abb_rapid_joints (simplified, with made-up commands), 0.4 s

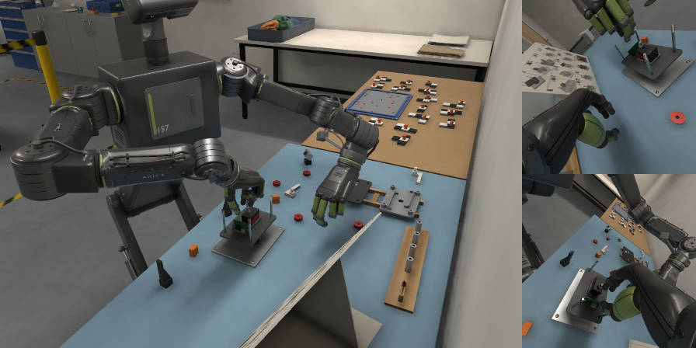R joints 91 32 -93 100 122 -58 -49, 395 1 138, -6 6 -100, -30 95 8, 23, tips 15 29 124, 24 64 125, 6 71 126, -10 40 66, -21 39 58. L joints 60 45 -54 87 95 -76 -47, 507 183 84, 0 -1 -100, -18 98 -1, 27, tips 15 -26 125, 24 -68 125, 6 -68 125, -10 -40 66, -21 -39 59. Torso joints 377. Base. Camera 1047 -436 673, -69 53 -50, 61 79 -2
T_ROB_R: MoveAbsJ [90.7,32.0,-92.8,99.8,121.6,-58.3,-48.9], v10, fine, tool0;
T_ROB_R: g_MoveTo 23.2;
T_ROB_R: Set_thumb [14.7,29.5,124.3];
T_ROB_R: Set_index [23.8,64.4,125.5];
T_ROB_R: Set_middle [5.8,70.8,126.3];
T_ROB_R: Set_ring [-9.8,40.3,65.5];
T_ROB_R: Set_little [-21.3,39.3,58.1];
T_ROB_L: MoveAbsJ [59.7,45.0,-53.7,87.3,95.1,-75.6,-46.8], v10, fine, tool0;
T_ROB_L: g_MoveTo 27.0;
T_ROB_L: Set_thumb [15.2,-26.1,124.6];
T_ROB_L: Set_index [23.8,-68.0,125.1];
T_ROB_L: Set_middle [6.4,-68.3,125.5];
T_ROB_L: Set_ring [-9.8,-40.3,65.7];
T_ROB_L: Set_little [-21.4,-39.1,59.4];
Set_torso [377.3];
Set_base [0.0,0.0,0.0];

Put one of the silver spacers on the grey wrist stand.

T_ROB_R: MoveAbsJ [92.5,30.6,-94.1,91.5,119.6,-57.0,-45.0], v150, fine, tool0;
T_ROB_R: g_MoveTo 30.0;
T_ROB_R: Set_thumb [14.7,24.6,124.8];
T_ROB_R: Set_index [23.8,69.7,125.4];
T_ROB_R: Set_middle [6.4,70.0,125.6];
T_ROB_R: Set_ring [-9.8,40.5,65.6];
T_ROB_R: Set_little [-21.3,39.3,59.0];
T_ROB_L: MoveAbsJ [62.2,48.1,-52.7,82.7,85.5,-68.8,-26.0], v300, fine, tool0;
T_ROB_L: g_MoveTo 27.3;
T_ROB_L: Set_thumb [15.4,-26.2,124.6];
T_ROB_L: Set_index [23.9,-67.9,125.2];
T_ROB_L: Set_middle [6.5,-68.7,125.5];
T_ROB_L: Set_ring [-9.8,-40.4,65.8];
T_ROB_L: Set_little [-21.2,-39.1,59.4];
Set_torso [375.1];
Set_base [0.1,0.0,0.0];
